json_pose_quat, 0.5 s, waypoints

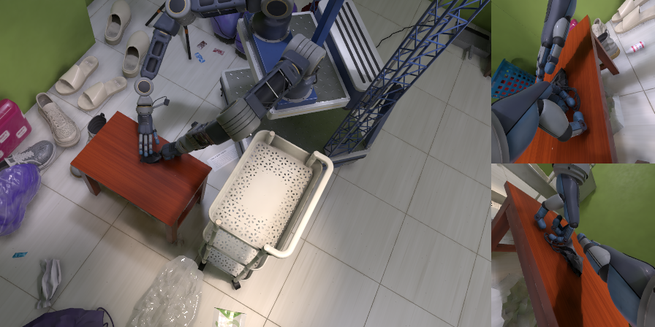R 728 123 362, 2 32 -95, 22 92 31, 24, tips 47 87 62, 22 120 82, 4 127 89, -14 121 82. L 657 198 352, -5 1 -100, -98 21 5, 7, tips 15 -25 90, 15 -54 91, 5 -37 62, -8 -34 55. Camera 794 878 1842, -25 -35 -90, -95 28 16
{"right": {"position": [0.728, 0.123, 0.362], "rotation": [0.008, -0.112, -0.981, -0.160], "gripper": 0.024, "thumb": [0.047, 0.087, 0.062], "index": [0.022, 0.120, 0.082], "middle": [0.004, 0.127, 0.089], "ring": [-0.014, 0.121, 0.082]}, "left": {"position": [0.657, 0.198, 0.352], "rotation": [0.017, 0.627, -0.779, -0.020], "gripper": 0.007, "thumb": [0.015, -0.025, 0.090], "index": [0.015, -0.054, 0.091], "middle": [0.005, -0.037, 0.062], "ring": [-0.008, -0.034, 0.055]}}

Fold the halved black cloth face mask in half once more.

{"right": {"position": [0.726, 0.123, 0.362], "middle": [0.004, 0.129, 0.086]}, "left": {"position": [0.643, 0.217, 0.441], "rotation": [0.058, 0.655, -0.750, -0.065], "thumb": [0.015, -0.026, 0.090], "middle": [0.005, -0.037, 0.063]}}
